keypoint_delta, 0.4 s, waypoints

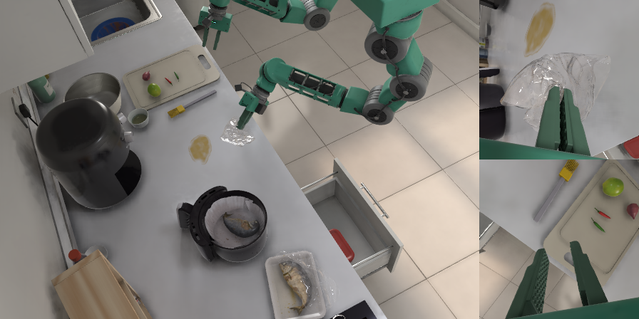R -261 1202 1352, -35 91 -24, -93 -30 20, 30. L -172 1345 1068, -59 62 -52, 41 78 47, 3. Base. Camera 2280, -10 82 57, 99 12 0

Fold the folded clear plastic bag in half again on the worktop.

R500500500500501500500501501 L516484514507512506494489492 B500501500
